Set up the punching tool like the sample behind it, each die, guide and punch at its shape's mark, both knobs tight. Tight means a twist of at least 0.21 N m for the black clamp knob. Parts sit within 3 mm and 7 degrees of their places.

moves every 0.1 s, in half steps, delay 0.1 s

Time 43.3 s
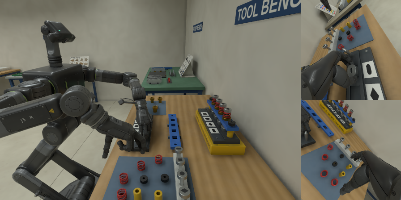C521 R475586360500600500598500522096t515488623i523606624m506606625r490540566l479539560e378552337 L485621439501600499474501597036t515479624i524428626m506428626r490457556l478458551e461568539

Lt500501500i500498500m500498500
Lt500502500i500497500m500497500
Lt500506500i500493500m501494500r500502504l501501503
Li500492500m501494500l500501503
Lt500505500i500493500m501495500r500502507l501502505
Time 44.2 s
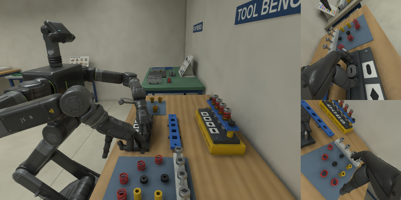C521 R475586360500600500598500522096t515488623i523606624m506606625r490540566l479539560e378552337 L484620439500600500474500597052t515486624i524418625m506419625r490459563l478460557e461568539

L500446502500500500500t501484499i499509500m500508499r500500499l501500499e504468499
L498444502t500501500i500502500m500501500r500500501l500500501
L498456502i501500500m500499500
L498468502i501498500m500498501
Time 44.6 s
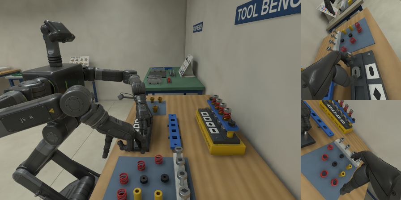C521 R475586360500600500598500522096t515488623i523606624m506606625r490540566l479539560e378552337 L485611439500600500474500597040t515478624i523423625m506424625r490460565l479461559e462562539

hold
hold
hold
L498498529500502500500
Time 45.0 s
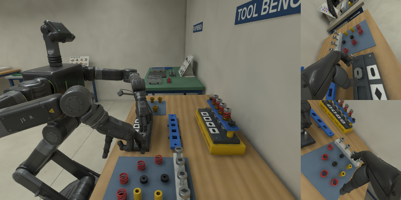C521 R475586360500600500598500522096t515488623i523606624m506606625r490540566l479539560e378552337 L485609439500600500474500597046t515484624i524422625m506423626r490460566l479461560e462561539

L496500557500504500500
L494500592500506500500
L490502608500510500500e476502594
L491500616500512500500e469500599
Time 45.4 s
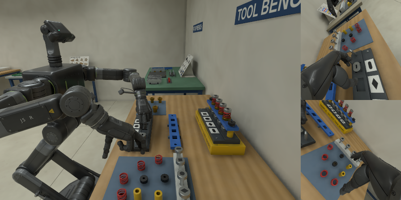C521 R475586360500600500598500522096t515488623i523606624m506606625r490540566l479539560e378552337 L484609451501600500477500597046t515484624i524422625m506423626r490460566l479461560e459562553

L491500614500514500500e462502596
L491500614500514502500e456506593
L491502614500514502500e453504585
L491504616500516502500e448502582
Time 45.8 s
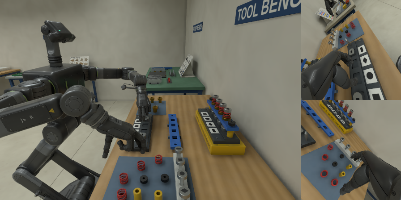C521 R475586360500600500598500522096t515488623i523606624m506606625r490540566l479539560e378552337 L482609474501600500486500599046t515484624i524422625m506423626r490460566l479461560e450563572

L491504616500516500500e444498578
L489502616500516500500
L489502616500516500500
L489502616500514502500
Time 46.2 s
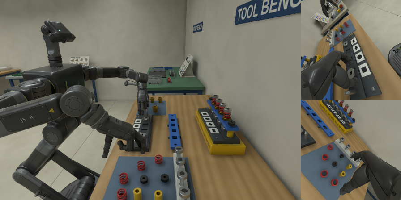C521 R475586360500600500598500522096t515488623i523606624m506606625r490540566l479539560e378552337 L481610497501600499497501600046t515484624i524422625m506423626r490460566l479461560e438563587

L493504616502512502500
L493504612502512500500
L494506606500510500500
L495508581500506502500
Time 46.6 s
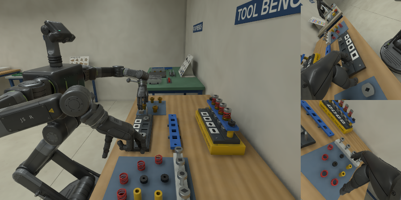C521 R475586360500600500598500522096t515488623i523606624m506606625r490540566l479539560e378552337 L479611519501600500506500600046t515484624i524422625m506423626r490460566l479461560e427562597

L498510557500504502500
L498508527
hold
hold
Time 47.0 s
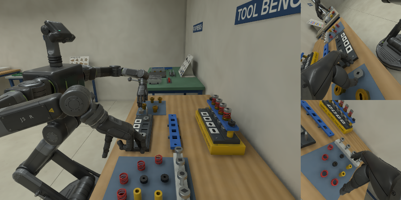C521 R475586360500600500598500522096t515488623i523606624m506606625r490540566l479539560e378552337 L479613529500600499508501600046t515484624i524422625m506423626r490460566l479461560e423563599

L500498500
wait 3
L500500500
hold
hold
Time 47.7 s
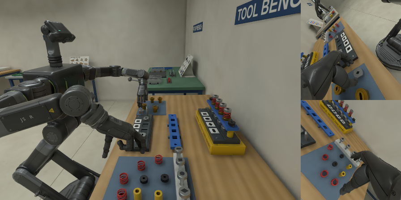C521 R475586360500600500598500522096t515488623i523606624m506606625r490540566l479539560e378552337 L479613529500600500508500600046t515484624i524422625m506423626r490460566l479461560e423563599

hold
L500512500e502496500
L500524500
L500536502500502500500
L500540502
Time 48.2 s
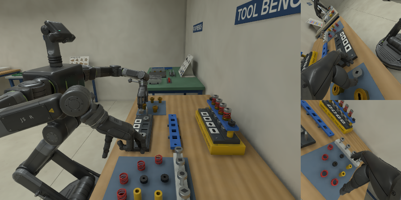C521 R475586360500600500598500522096t515488623i523606624m506606625r490540566l479539560e378552337 L479617529500600500509500600046t515484624i524422625m506423626r490460566l479461560e424563599

L500540502
L498534500
L498522500
L498512500
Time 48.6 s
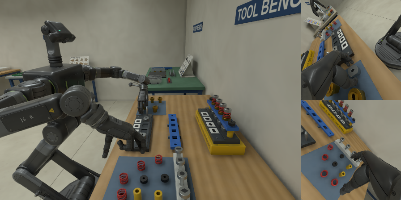C521 R475586360500600500598500522096t515488623i523606624m506606625r490540566l479539560e378552337 L479624529500600500509500600046t515484624i524422625m506423626r490460566l479461560e424565598

hold
hold
hold
Lt500494500i500506500m500506500
Lt500489500i500511500m500512500
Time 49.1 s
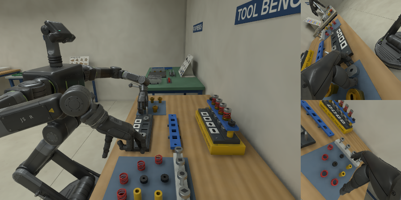C521 R475586360500600500598500522096t515488623i523606624m506606625r490540566l479539560e378552337 L479625529500600500509500600043t515483624i524424625m506424626r490460566l479461560e424566598

Lt500488500i500512500m500512500
Li499505500m500502499
Lt501491498i499504499m500505498r500500499l500500499
L500500502t502478493i498510497m499511495r500500497l501500497
Lt503468488i498516495m499516493
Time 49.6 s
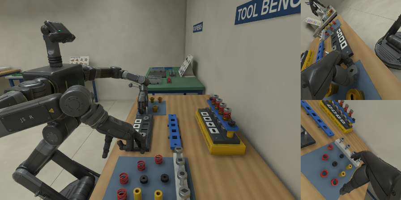C521 R475586360500600500598500522096t515488623i523606624m506606625r490540566l479539560e378552337 L479625529500600500509500600030t515476624i524431626m506431626r490460566l478461559e424566598

Lr500500497l501499497
Lt503468488i498518494m499518493r500500497l501500497
Lr500500497l500500498
Lr500500497l500500498
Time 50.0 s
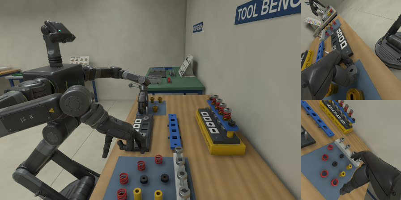C521 R475586360500600500598500522096t515488623i523606624m506606625r490540566l479539560e378552337 L479625529500600500509500600028t515475624i524432625m506432625r490460561l479461555e424566598

L500496500
L500488500i498517495m500517494r500499497l500499498
L500476500
L498460500t502470489i498516495m500516494l500499498
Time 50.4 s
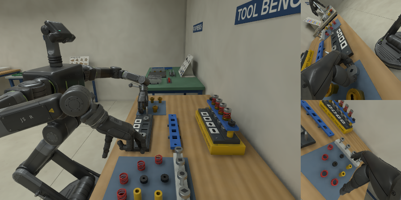C521 R475586360500600500598500522096t515488623i523606624m506606625r490540566l479539560e378552337 L479624529500600500509500600028t515475624i524432625m506432625r490459558l479460553e424565598

L498446500t502471490m500515494r500499499
L498442500t502472490i498515495l500499499
L500450502t502473491i498514496m500514495r499499499
L498468502t502474491r499499499
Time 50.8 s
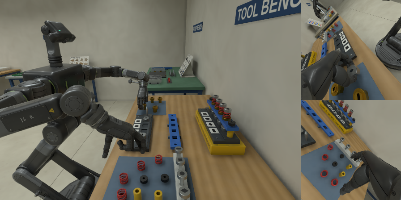C521 R475586360500600500598500522096t515488623i523606624m506606625r490540566l479539560e378552337 L479614529500600500509500600028t515475624i524432625m506432626r490458557l478459551e424562599

L498482502
Lr500499499
hold
Lt502472490m499515494
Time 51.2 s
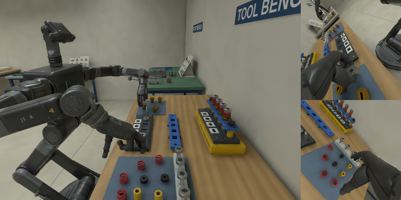C521 R475586360500600500598500522096t515488623i523606624m506606625r490540566l479539560e378552337 L479611529500600500509500600028t515475624i523432625m507432626r490457556l478458551e423562599

L500494500
L500472500500492500500
L501444496500482498500
L503424475500468498500e497470504
L505424449500456500500
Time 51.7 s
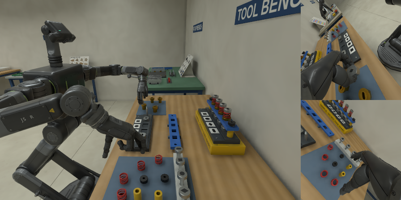C521 R475586360500600500598500522096t515488623i523606624m506606625r490540566l479539560e378552337 L479603528501600500498500600028t515475624i523432625m506432626r490457556l478458551e422559600

L507454420500446500500
L509492400500438500500
L509516388500434500500
L511520386500430500500
